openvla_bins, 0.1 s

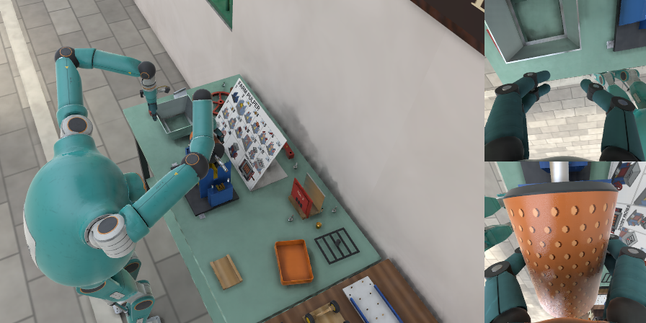R -138 -58 1772, 3 73 69, 89 -34 32, 82, tips 0 -51 145, 12 48 147, -12 48 147. L -386 -214 1939, -3 63 78, 25 76 -60, 46, tips 0 33 146, 12 -31 147, -12 -31 147. Base. Camera 1581, 4 -63 -77

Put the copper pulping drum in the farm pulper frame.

129 130 133 127 127 129 136 128 128 128 128 128 128 128 128 128 128 128 128 128 128 128 93 128 128 128 128 128 128 128 128 128 128 128 128
